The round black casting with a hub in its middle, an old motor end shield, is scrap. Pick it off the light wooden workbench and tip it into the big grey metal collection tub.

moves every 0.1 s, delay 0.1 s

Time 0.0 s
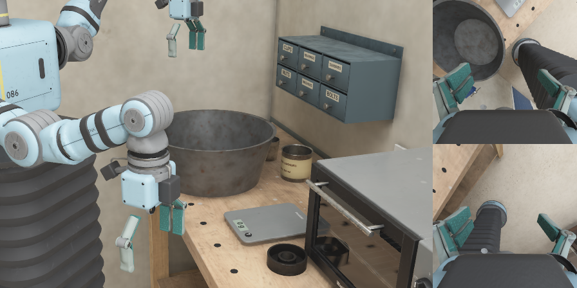C520 R475614433500600500456500410120e424576458 L480564597500600499456500410120e431504631

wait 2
L503501501499500499500
L507502504498500498500
L512504507497501496500
L516507509496501494500
L521509511496500493500
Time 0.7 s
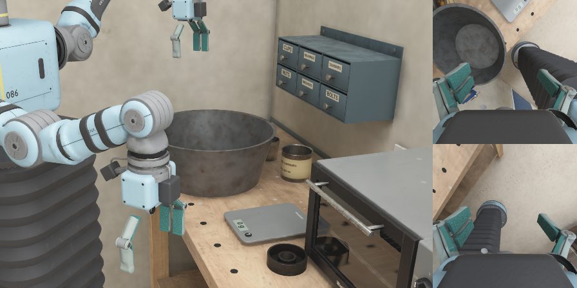C520 R475614433500600500456500410120e424576458 L485566599505600495455498411120e432510636

L526512512495500491500
L531515512494500490500
L534518510493499489500
L538522509492498488500
L540526507492497487500
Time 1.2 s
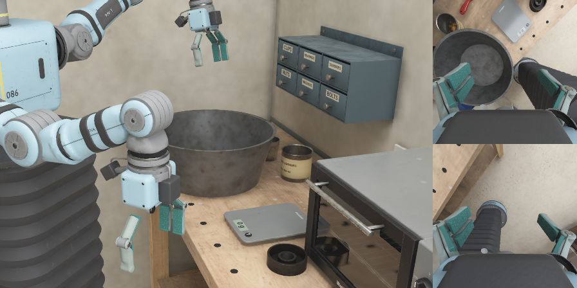C520 R475614433500600500456500410120e424576458 L499574604520596483455493411120e437526645

L542530503492496487500
L543534496492495488500e519565500
L544537489492494488500e521565490
L544539481492493489500
L542540472492493490500
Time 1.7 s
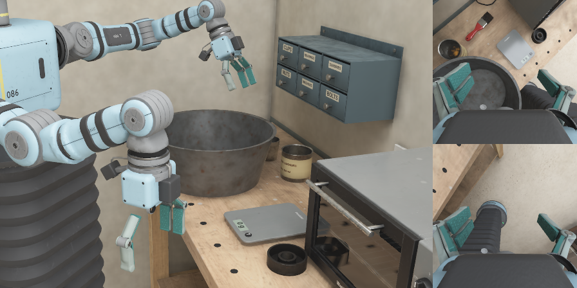C520 R475614433500600500456500410120e424576458 L522591603540586469459487410120e447560647

L539540463492493491500
L535538455493493493500
L530534452497492495500
L524526451501490499500
L518515451505488502500
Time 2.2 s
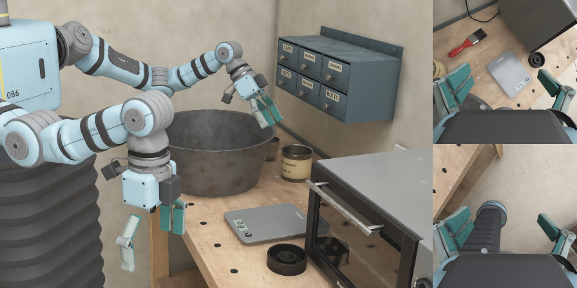C520 R476614433500600500456500410120e424576458 L541613580552579467471480407120e461595616

L511505449507488504500
L505499443507489503500
L499496438506492502500
L495493436505495501500
L491490438504497499500
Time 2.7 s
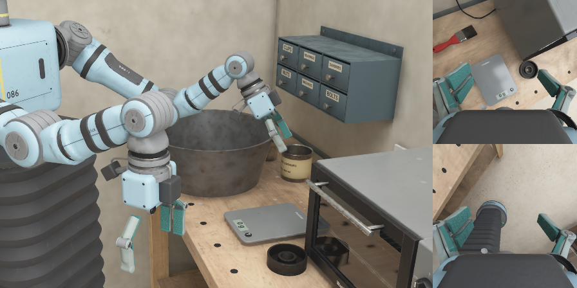C520 R476614433500600500456500410120e424576458 L544613550550585484487489402120e468597577

L487487443505498498500
L485485449505498498500
L485484456504499498500
L486485464503500498500
L488487473502500499500
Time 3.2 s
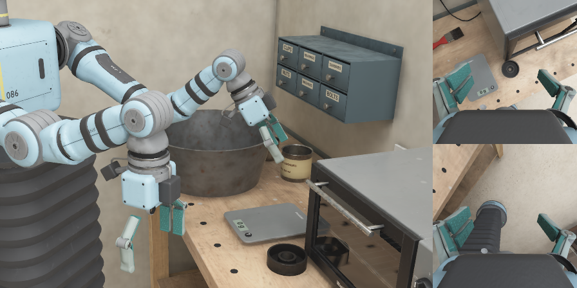C520 R475614433500600500456500410120e424576458 L537606524553584492489498401120e463592552

L490489479502500499500
L494493487
L497496494
L499499499500501500500
hold
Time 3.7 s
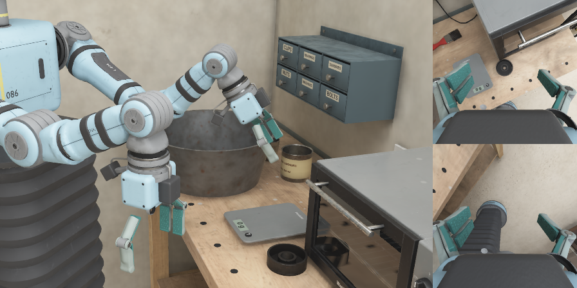C520 R475614433500600500456500410120e424576458 L534602518554584494489500401120e461589546

hold
hold
R499501500 L499501500
R499504500e500505500 L499505500e500505500
R500510500e500510500 L500510500e500510500
R500516500e500516500 L500516500e500516500
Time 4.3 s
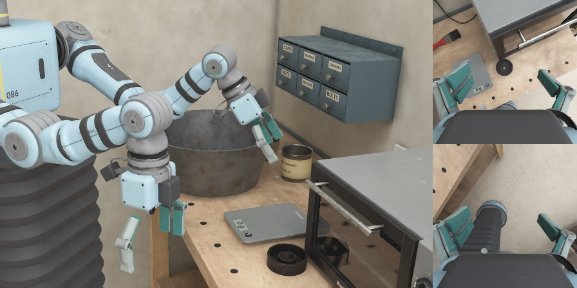C520 R475616433500600500456500410120e424578458 L534604518554584494489500401120e460591546

R500520500e500520500 L500520500e500520500
R500524500e500523500 L500524500e499523500
R500524500e500523500 L500524500e499523500
R500521500e500522500 L500521500e500521500
R500520500e500521500 L500519500e500520500
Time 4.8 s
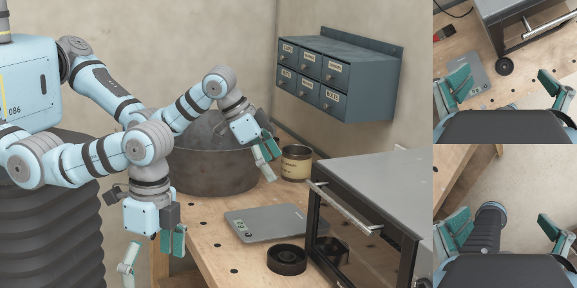C520 R475628433500600500456500410120e424589458 L534616518554584494489500401120e460603546

R500520501e500521500 L500520500e500521500
R500521501e500522500 L500521500e500522500
R500521500e500522500 L500521500e500522500
R500522500e500522500 L500522500e500522500
R499522500e500522500 L499522500e500523500
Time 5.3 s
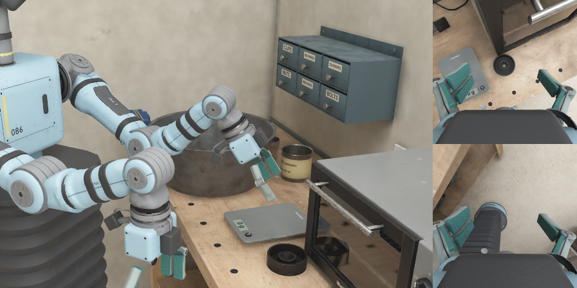C520 R475639433500600500456500410120e424601459 L534627518554584494489500401120e460615546

R499521500e500522500 L499521501e500522500
R499522500e500522500 L499521501e500522500
R500521500e500520500 L500520500e500520500
R500520500e500520500 L500520500e500520500
R500518500e500520500 L500519500e500520500
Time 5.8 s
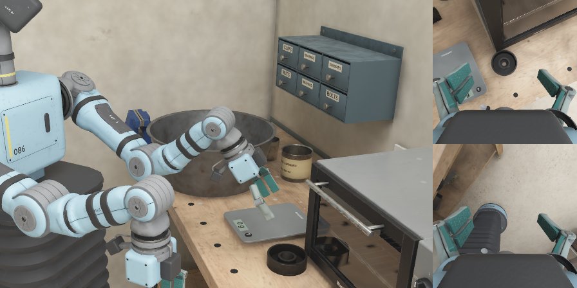C520 R475651433500600500456500410120e424612459 L534639518554584494489500401120e460626546

R500519500e500520500 L500520500e500520500
R500521500e500521500 L500521500e500521500
R500520500e500521500 L500520500e500521500
R500517500e501520500 L500517500e501519499
R500514500e501517500 L500513500e501516499
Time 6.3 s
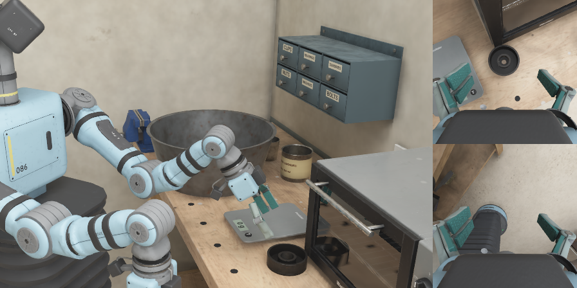C520 R475661433500600500456500410120e424623458 L534650518554584494489500401120e460637546

R500508500 L500508500
hold
hold
R499501501 L499501501
hold
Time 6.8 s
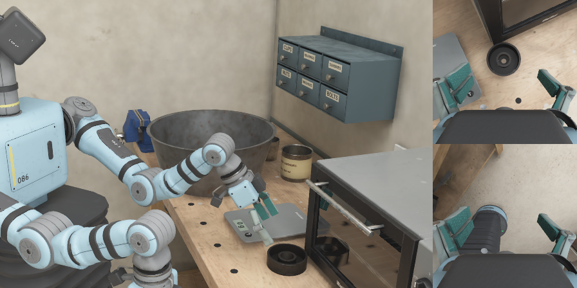C520 R475664433500600500456500410120e424625458 L534652518554584494489500401120e460639546

hold
L501502500
L501503500
L503505500
L505508500
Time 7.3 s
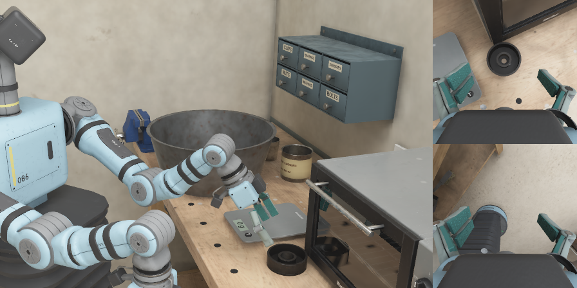C520 R475664433500600500456500410120e424625458 L534653518554584494489500401120e461639546

L506511500
L507513500
L509514499
L509515499
L509515500
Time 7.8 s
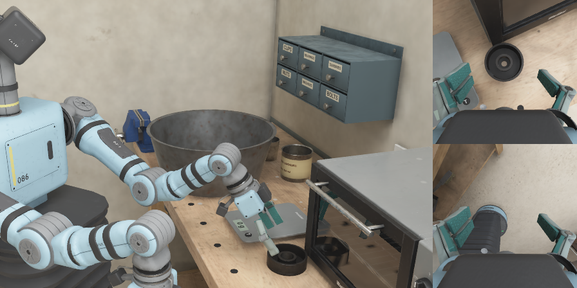C520 R475664433500600500456500410120e424626458 L539660517554584494489500401120e462639548

L509515500
L509513500
L508512500
L507510500
L505508499
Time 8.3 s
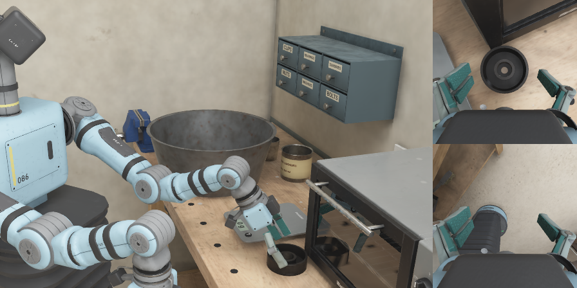C520 R475664433500600500456500410120e424626458 L543667517554584494489500401120e463638549

L504506499
L502504500
hold
hold
L500500500
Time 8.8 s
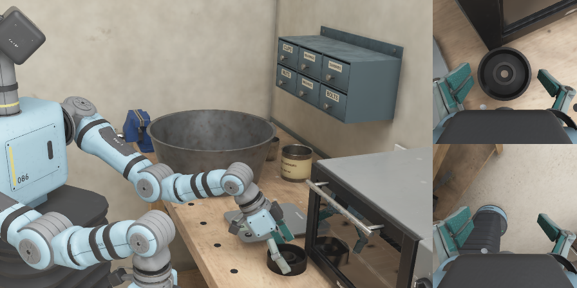C520 R475664433500600500456500410120e424626458 L545670517554584494489500401120e463638550

hold
L500500500500500500460
L500500500500500500460
L500500500500500500460
L500499500500500500460
L500499500500500500490
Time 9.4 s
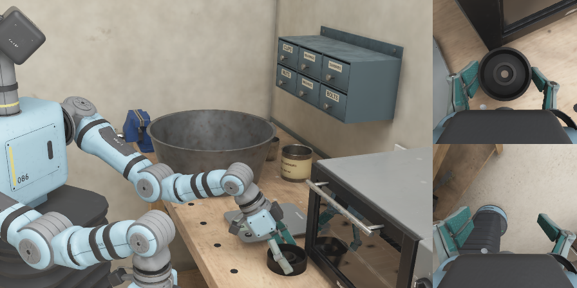C520 R475664433500600500456500410120e424626458 L545670517554584494489500401095e464638550

L500499500500500500490
L500499500500500500490
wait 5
L499499500
hold
hold
L499498500
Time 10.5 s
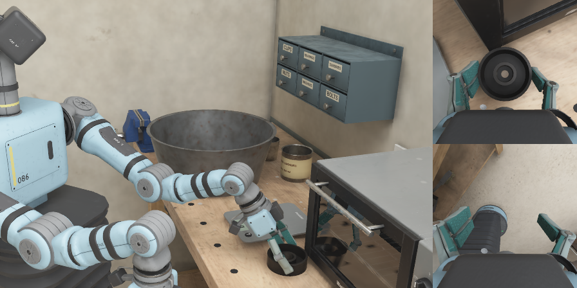C520 R476664433500600500456500410120e424626458 L545670517554584494489500401095e464638549

L499497500
L497494501
L495492502
L493490502
L492490502
L489488503
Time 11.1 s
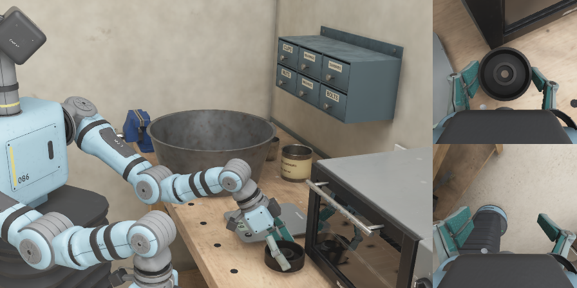C520 R476664433500600500456500410120e424626458 L543667518554584494489500401095e462640549

L487487504
L485488505
L485490505
L486491504
L488492503
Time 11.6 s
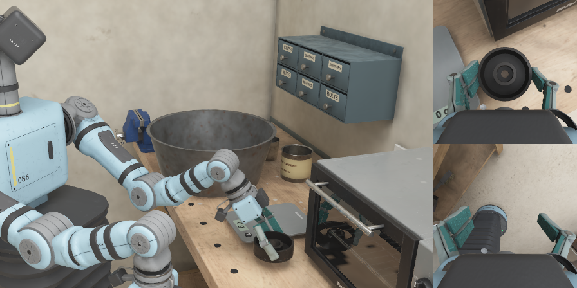C520 R476664433500600500456500410120e424625458 L535662520554584494489500401095e459644549

L490493503
L493495502
hold
hold
hold
R499498500 L499496500
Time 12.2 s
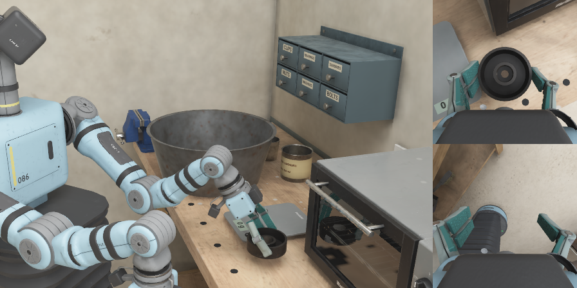C520 R476664433500600500456500410120e424626458 L533661521554584494489500401095e458646549

R499494500e500496500 L499492500e500496499
R499489500e500490500 L499487500e500490500
R499483500e500483500 L498481501e500483500
R499479500e500479500 L498477501e500479500
R498475501e500477500 L498473501e501477499
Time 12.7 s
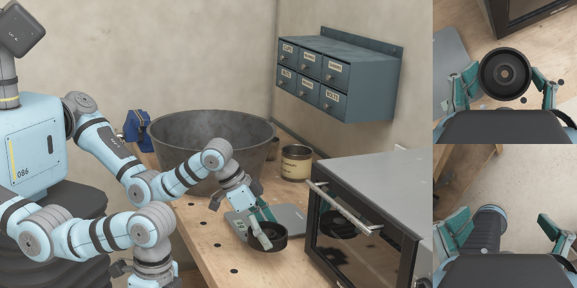C520 R476658433500600500456500410120e424619458 L533654521554584494489500401095e458639549

R499473501e500476500 L499471500e501476499
R499477500e500478500 L499475500e500478499
R499479500e500479500 L499477500e500479500
R499479500e500479500 L499477500e499479500
R499478500e500479500 L498476500e500479500
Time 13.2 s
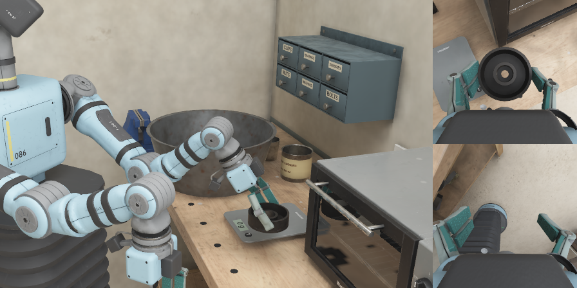C520 R476645433500600500456500410120e425607458 L533642521554584494489500401095e458627548

R499479500e500480500 L498477500e500480500
R499480501e500481500 L499478500e500480500
R499481501e500481500 L499479500e499481500
R499480500e500481500 L499478501e499480500
R499480500e500480500 L498478501e499480500
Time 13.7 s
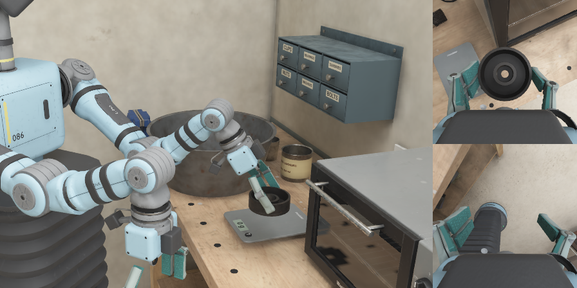C520 R476634433500600500456500410120e425596458 L533631521554584494489500401095e458617548

R498480500e500480500 L498478500e499479500
R498478500e500478500 L498476500e499478499
R499477500e500478500 L499475500e500478500
R499479500e500480500 L499478500e500480500
R499481501e500482500 L499480501e499481500
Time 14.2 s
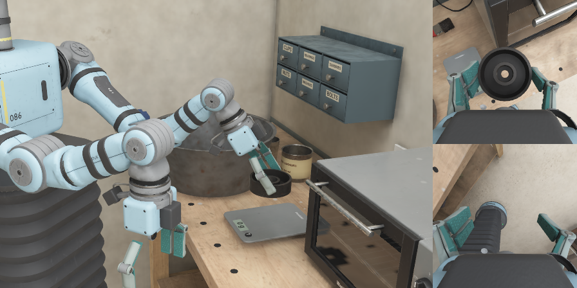C520 R476624433500600500456500410120e425587458 L533621521554584494489500401095e458607548

R499480501e500481500 L498478501e499480500
R499480500e500480500 L498478500e499480500
R498484500e499482500 L498482500e498482500
R498490500e499488500 L498488500e498487501
R499495500 L499492500
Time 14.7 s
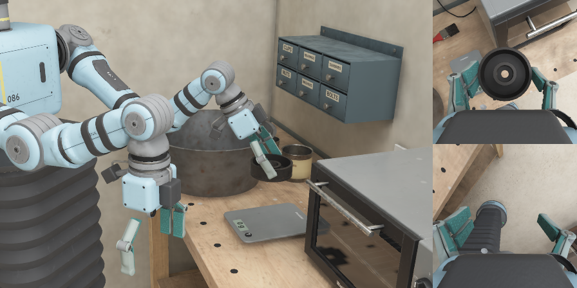C520 R476615433500600500456500410120e424576458 L533611521554584494489500401095e458596549

L499497500
hold
hold
hold
L498496502
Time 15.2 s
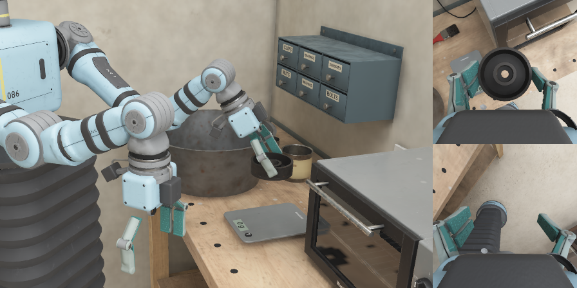C520 R476615433500600500456500410120e424576458 L533611521554584494489500401095e458596549

L499496504500499499500
L499497507500498499500
L500498510500497500500
L501497514500497500500
L502497516500496500500
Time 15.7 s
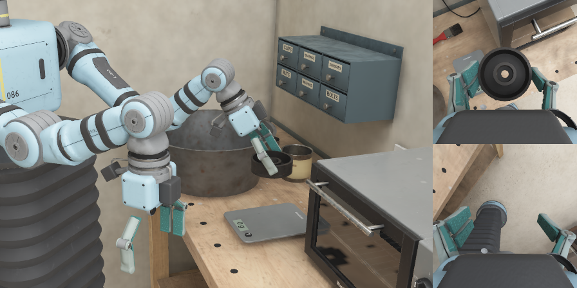C520 R476615433500600500456500410120e424576458 L534611525554584496492500400095e459597551

L502497520500495500500
L502498524500495500500
L502497528500494500500
L503497530500493500500
L502497534500492500500
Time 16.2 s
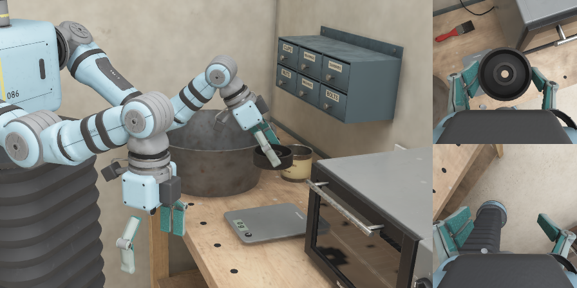C520 R476614433500600500456500410120e424576458 L536611538554584501503499400095e461599558

L502497537501492500500
L501498538501491500500
L501498538501491500500
L500498537500491500500
L499498538500491500500
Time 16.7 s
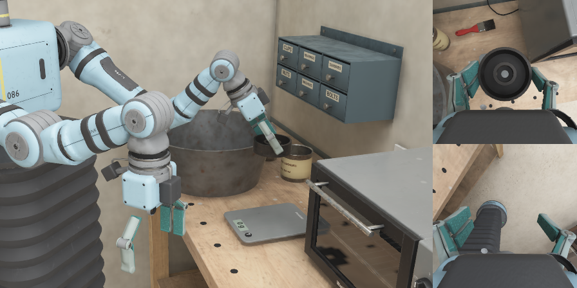C520 R476614433500600500456500410120e424576458 L537611558553584509518499402095e464601572

L499498538501491499500
L498498538501491500500
L497498538501491500500
L497497538500491500500
L496498539500491500500
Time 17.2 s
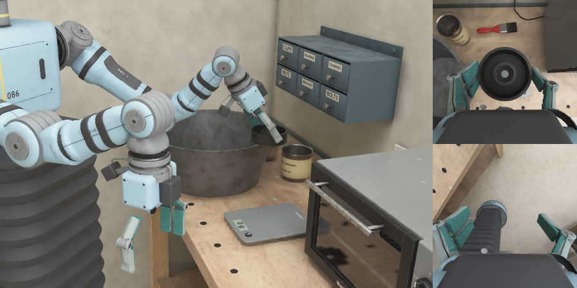C520 R476614433500600500456500410120e424576458 L537611578551584518534499406095e465602587

L495498539500491501500
L493499539501491501500
L492499539501491501500
L491498539500491500500
L491498538500491501500
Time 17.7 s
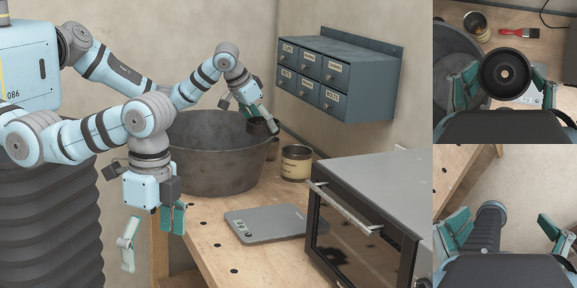C520 R476614433500600500456500410120e424576458 L534612599547585525549499413095e464599606

L489499536500492501500
L487501533500492501500
L485502531500492501500
L484504530500493502500
L482508529499494502500
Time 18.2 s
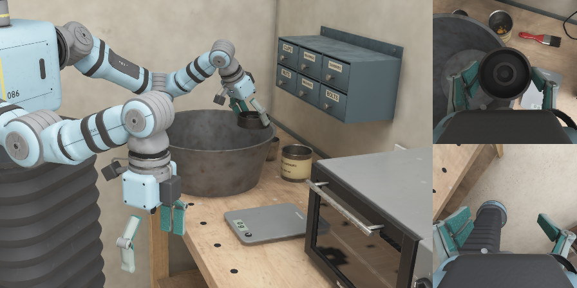C520 R476614433500600500456500410120e424576458 L528614617541586530561499420095e457594624

L480514528499494502500
L478518527499494502500
L478520526498494503500
L479521523498495504500
L481522521498496504500
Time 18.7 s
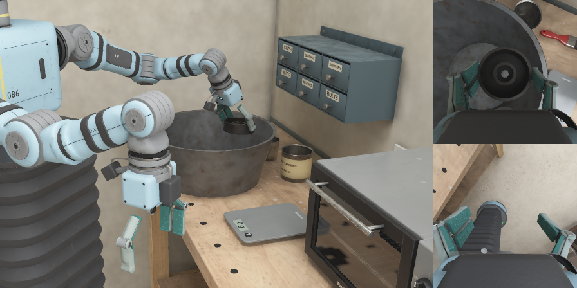C520 R476614433500600500456500410120e424576458 L518626631535588531569499427095e446581643

L483523518497497504500
L485525517496498504500
L486527516497498504500
L487527514497499504500
L488527511497499503500
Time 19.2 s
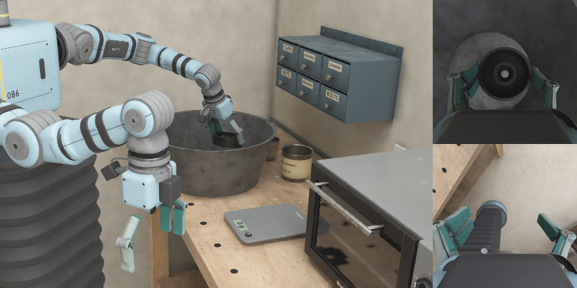C520 R476614433500600500456500410120e424576458 L510642641528592527571499430095e442571648

L490526509498499502500
L493524507499499502500
L495521504
L496517502500500500500
L497515501500501500500
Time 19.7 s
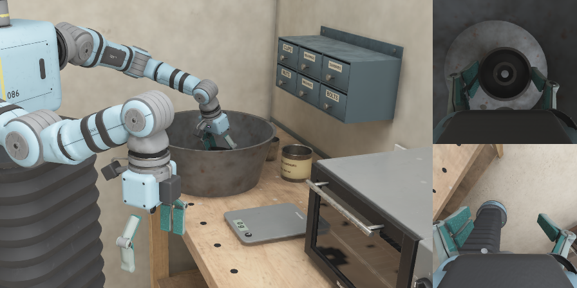C520 R476614433500600500456500410120e424576458 L507656645525594525572499431095e438583647

L497511500
L498507500500500500500
L498504500
L499502499
L499499499
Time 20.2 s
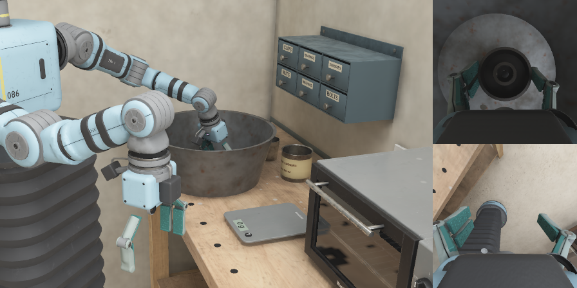C520 R476614433500600500456500410120e424576458 L506661645524594524572499430095e437588645

hold
hold
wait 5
L499498498
L499500498
L499501499
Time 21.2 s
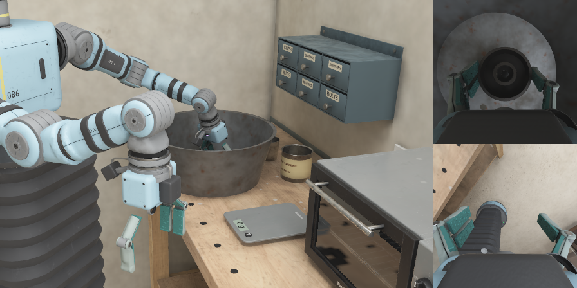C520 R476614433500600500456500410120e424576458 L506661645525594524572499430095e436588645

L499501499
L499501499
L499501499
L499500500
L499500500
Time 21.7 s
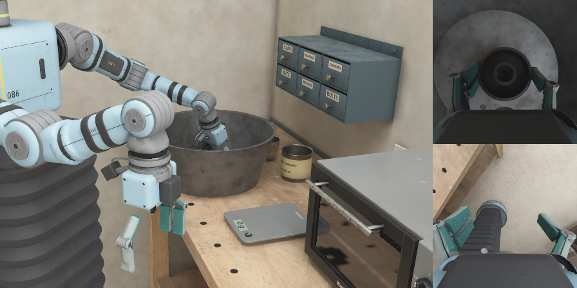C520 R476614433500600500456500410120e424576458 L506663645525594524572499430095e436590644

L499501499
L499501499
L499500499
L499500499
L500501499
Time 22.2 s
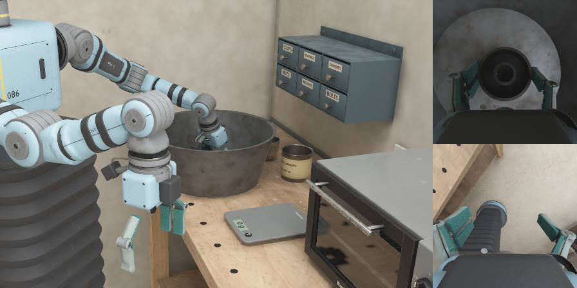C520 R476614433500600500456500410120e424576458 L506665645524594524572499430095e436592643

L499501499
L499501499
L499501499
L499501499
L499500499
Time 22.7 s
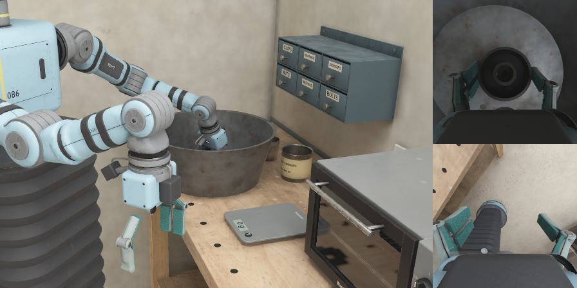C520 R476614433500600500456500410120e424576458 L506667645524594524572499430095e436594642

L499501499
L499501499
L499501499
hold
hold
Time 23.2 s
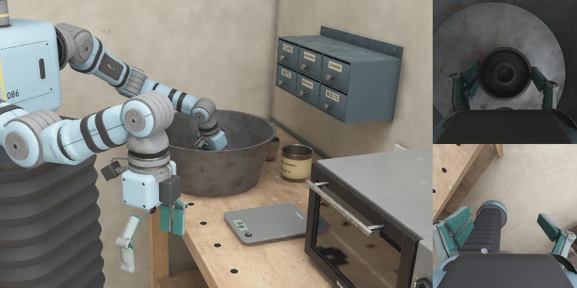C520 R476614433500600500456500410120e424576458 L506668645525594524572499430094e435595641

hold
L499499500500500501525
hold
hold
hold
hold
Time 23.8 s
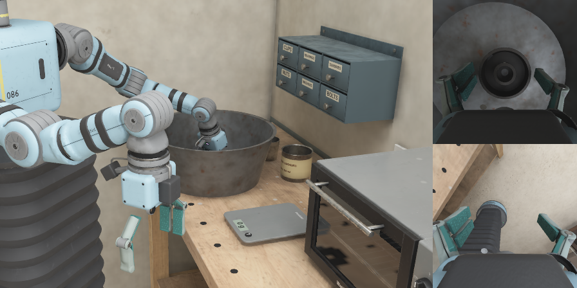C520 R475614433500600500456500410120e424576458 L506668645524594524572500430119e436595641

hold
hold
L500500500
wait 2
L500498500
L500495500
